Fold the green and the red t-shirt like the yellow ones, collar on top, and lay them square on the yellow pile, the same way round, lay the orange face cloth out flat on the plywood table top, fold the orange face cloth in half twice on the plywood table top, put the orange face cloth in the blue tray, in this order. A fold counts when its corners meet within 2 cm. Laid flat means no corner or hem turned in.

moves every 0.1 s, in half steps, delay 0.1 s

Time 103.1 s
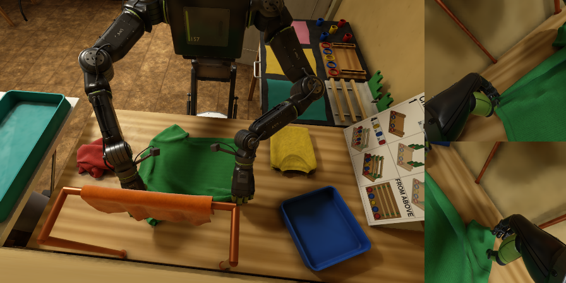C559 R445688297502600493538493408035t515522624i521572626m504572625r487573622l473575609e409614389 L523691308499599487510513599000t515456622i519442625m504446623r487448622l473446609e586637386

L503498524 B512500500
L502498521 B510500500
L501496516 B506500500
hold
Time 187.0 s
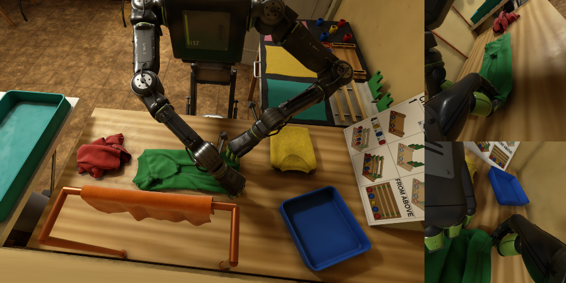C559 R519688316497600501590503457000t514551620i521556625m504553624r487551622l472553609e446625378 L523688351496600499592504539000t516457622i520442625m505444625r488448622l472446609e611631399

R476474503t505518491i499484494l500499500 L476472503
R484482506500500497500 L482480504501498498500
R492488504 L490490503i498519493l500501500
Rt505518490i499484493 Lt502477488i497519492
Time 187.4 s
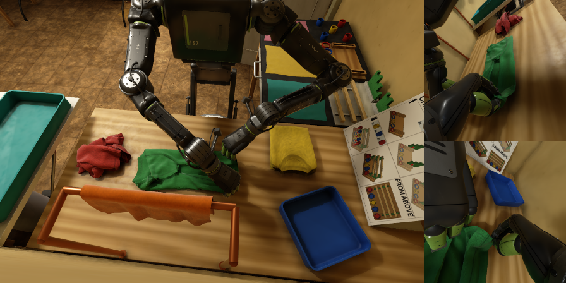C559 R515684317500600501590501457000t514551620i521556625m504553624r487550622l472552609e440624377 L520684351498600499591502541000t517456622i522442626m504444625r488449622l472446609e609631396

Ri499483493m501493497r500499500 Lm501508496r500501500
Li498520492
R498498503
Lm500507497
Rl500499500
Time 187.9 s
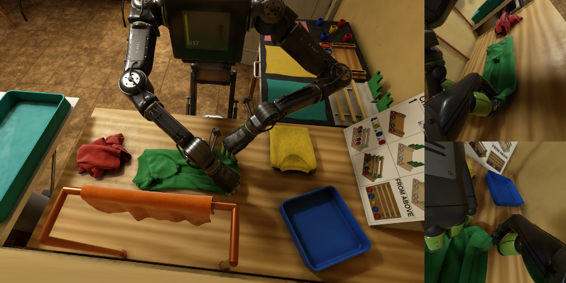C559 R516684317500600501590501457000t514551620i520556626m504553625r487549622l472552609e440624377 L520684351498600499591502541000t515456622i517442626m504445624r488450622l472447609e609631396

Lt504477489
R493490503 L493488503m500507497l500501500
R489478502 L486476502
R479462502498502499500e477476494 L477462501501498498500t504476488r500501500
R470450503 L470452501m501508496
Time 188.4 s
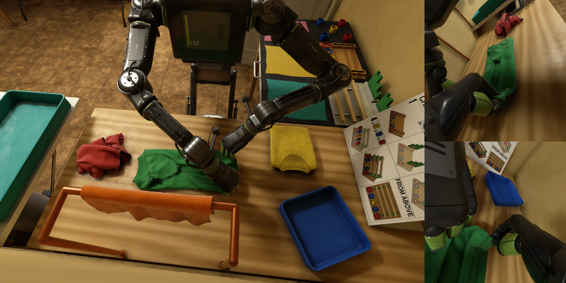C559 R514681316500600501590501457000t514551620i520556626m504553625r487549622l472551609e437621377 L518681351498600500591502541000t515455622i517441626m504445625r488450622l472448609e607630394

R465446504 L462448502500498497500i502522491
R461450506 L455448505500498497500
R457454506 L452454505
R452456505 L452462505501498498500
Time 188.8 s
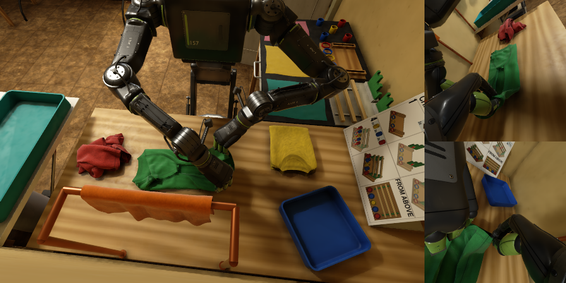C559 R506670317500600500590500457000t514551620i520556626m504553625r487549622l472551609e427616377 L509670351500600500590500543000t515455622i516442626m504445625r488451622l472448609e601629387

R449460503 L448464507
R444466502 L444464506500498500500
R442470503e457484511 L442466505e451488462
R440472504e456484513 L442468505500498500500
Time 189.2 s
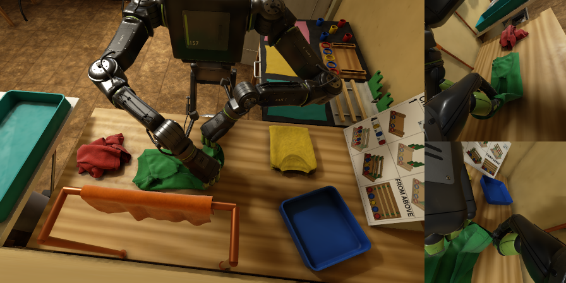C559 R495662317500600500590500456000t514551620i520556626m504553625r487549622l472551609e417612379 L498663352500600500590500544000t515455622i516442626m504445625r488451622l472448609e591627379

R439474506e457490516 L441474507
R441476507e458492517 L443480508497498500500
R438480507 L441484507497498500500
R437488509 L439488506500498500500
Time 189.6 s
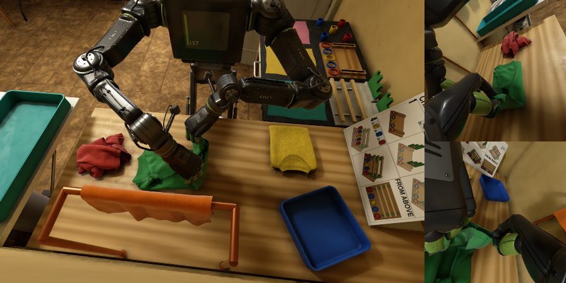C559 R482657318500600500590500456000t514551620i520556626m504553625r487549622l472551609e407610383 L485658353500600500589500545000t515455622i516442626m504445625r488451622l472448609e579626373

R437494506 L438494505500496500500
R439504503 L439504506
R442510505 L441510507499498502500
R444514506 L442516505499498502500
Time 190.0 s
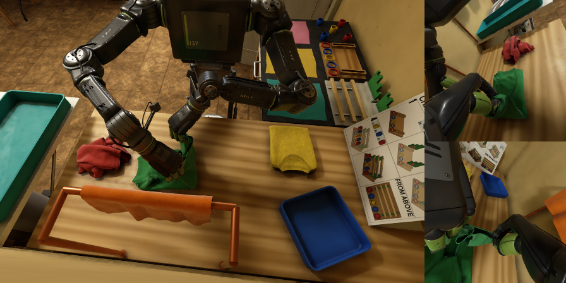C559 R468657319500600500590500457000t514551620i520556626m504553625r487549622l472551609e399612388 L472658354500600500588500547000t515455622i516442626m504445625r488451622l472448609e566627369

R447520506e473508520 L442520505
R447524506 L444524506500498500500
R448526504 L447528506
R449528503 L448532504499498502500
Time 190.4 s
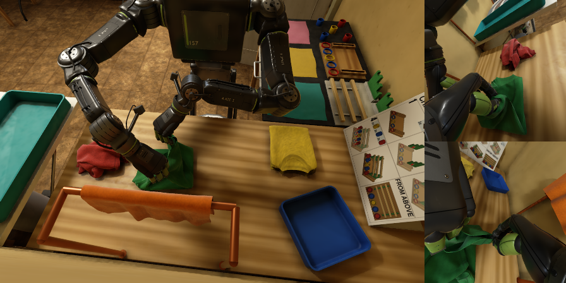C559 R456662320500600500590500457000t514551620i520556626m504553625r487549622l472551609e393614393 L459663355500600500588499548000t515455622i516442626m504445625r488451622l472448609e554630369

R450530504 L448532504499498502500
R450534504 L449532506
R452536505 L454536506
R457538506 L455538505e457510509
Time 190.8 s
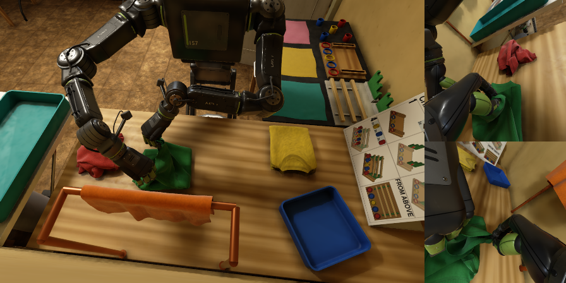C559 R444670320500600500590500457000t514551620i520556626m504553625r487549622l472551609e389618397 L447671356500600500587500549000t515455622i516442626m504445625r488451622l472448609e543633371

R459540505 L458540504e459508510
R462544505 L462542505e461500506
R469540505 L469538505e469496505
R478532504 L480528503e477502505
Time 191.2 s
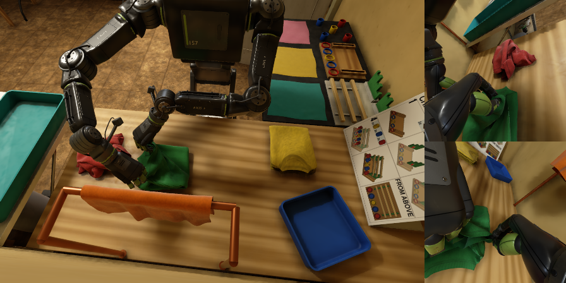C559 R435680321500600500590500457000t514551620i520556626m504553625r487549622l472551609e388622400 L438681357500600500587500549000t515455622i516442626m504445625r488451622l472448609e535634372

R489516502 L490516503e487504505
R499504502
hold
L503498502
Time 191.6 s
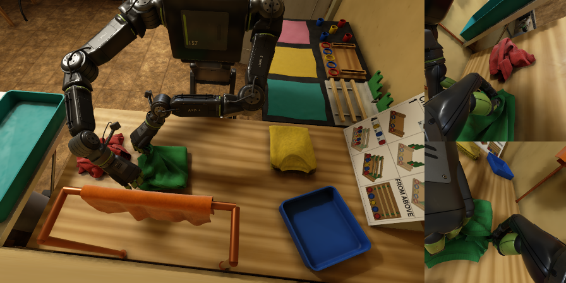C559 R433683321500600500590500457000t514551620i520556626m504553625r487549622l472551609e388623400 L435684357500600500587500549000t515455622i516442626m504445625r488451622l472448609e534634373

hold
hold
R503498502
R506498502 L504498501
L507498500
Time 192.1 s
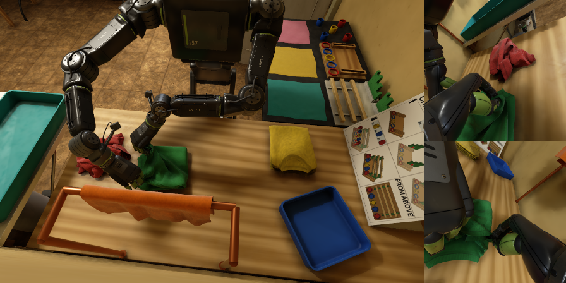C559 R433683321500600500590500457000t514551620i520556626m504553625r487549622l472551609e388623400 L435684357500600500587500549000t515455622i516442626m504445625r488451622l472448609e534634373

R504496501
hold
hold
R495500504 L495498504
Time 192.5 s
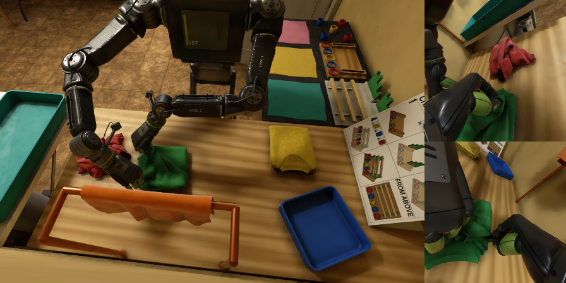C559 R433683321500600500590500457000t514551620i520556626m504553625r487549622l472551609e388623400 L436684356500600500587500549000t515455622i516442626m504445625r488451622l472448609e534634373

R489502505 L488500506
R482506504 L483504510
R478508504497498500500 L481508513
R478514504 L482514512
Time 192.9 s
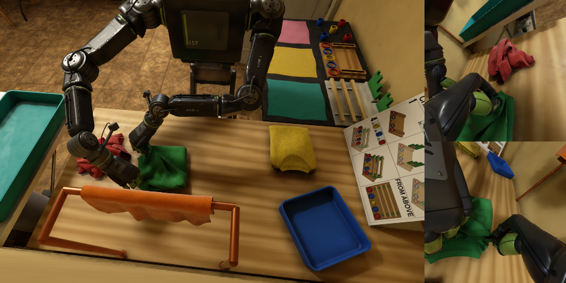C559 R429685322500600500590500457000t514551620i520556626m504553625r487549622l472551609e387624401 L432685358500600500587500549000t515455622i516442626m504445625r488451622l472448609e530635374

R482518504500500500500 L485518514
R489522502 L488522513
R495522497 L492524511
R498520496 L497520510
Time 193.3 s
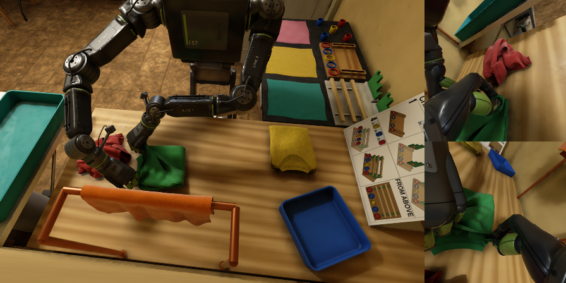C559 R426690321500600500590499457000t514551620i520556626m504553625r487549622l472551609e388627401 L429691360500600500587500549000t515455622i516442626m504445625r488451622l472448609e527638376

R501514498e509502491 L501514508
R502506501
hold
hold
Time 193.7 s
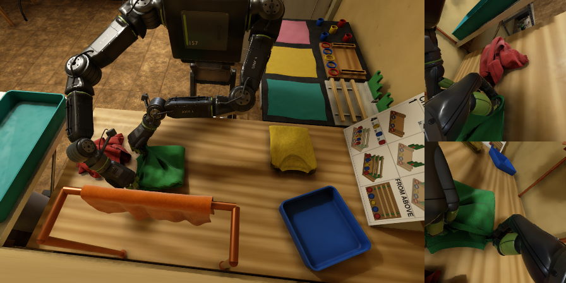C559 R426692321500600500590500457000t514551620i520556626m504553625r487549622l472551609e389627400 L429693361500600500587500549000t515455622i516442626m504445625r488451622l472448609e527639377

hold
L502498501
hold
Li504521492m500508497
Rt504510495i500488495m500497498r500503500l500504500 Lt503484493i504517494m500504498r500497500l500497500
Rt502493501i500499498m500505500r500507500l500508500 Lt500501499i502504497m500496499r500490500l500491500
Rt501479504i500508500m500511501r500518501l500515500 Lt497515502i498493499m500491500r500486500l500488500
